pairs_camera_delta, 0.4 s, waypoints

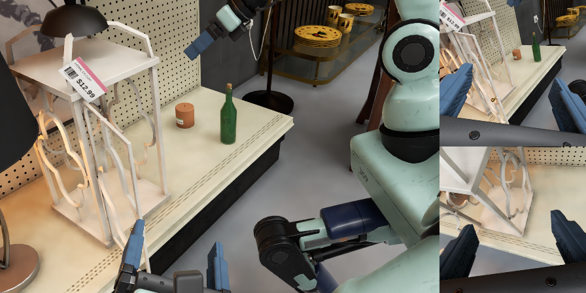R -51 -231 883, -72 52 46, 22 -45 87, 89. L -54 124 475, -5 -51 86, 91 33 25, 94. Camera 755, 1 -82 -57

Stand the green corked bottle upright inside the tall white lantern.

R: position x=+30 y=+14 z=+71 rotation rx=-4.5 ry=+17.9 rz=-7.6 grip=-6 | L: position x=+0 y=+0 z=+0
